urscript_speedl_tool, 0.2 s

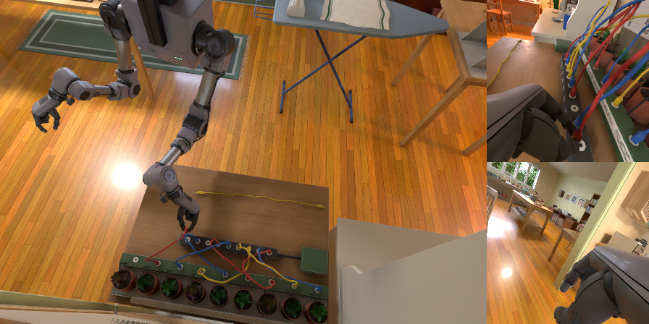R -760 979 686, -15 94 -32, -84 -29 -47, 10, tips 15 29 124, 22 64 126, 5 43 74, -11 40 66, -27 38 59. L -177 1072 303, -15 73 -67, -98 -21 -2, 0, tips 15 -35 124, 21 -55 126, 5 -45 63, -12 -43 56, -28 -40 51. Base. Camera 1158, 3 87 48, 100 -3 0

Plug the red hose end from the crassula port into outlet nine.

speedl(in_tool([0.000, 0.000, 0.000, 0.00, 0.00, 0.00]), a=5) # right
rq_move(229) # right
set_thumb([0.000, 0.000, 0.000]) # right
set_index([0.000, 0.000, 0.000]) # right
set_middle([0.000, 0.000, 0.000]) # right
set_ring([0.000, 0.000, 0.000]) # right
set_little([0.000, 0.000, 0.000]) # right
speedl(in_tool([0.021, -0.009, 0.054, 0.12, 0.09, 0.07]), a=5) # left
rq_move(255) # left
set_thumb([0.000, 0.000, 0.000]) # left
set_index([0.000, 0.000, 0.000]) # left
set_middle([0.000, 0.000, 0.000]) # left
set_ring([0.000, 0.000, 0.000]) # left
set_little([0.000, 0.000, 0.000]) # left
set_base([0.000, 0.000, 0.00])
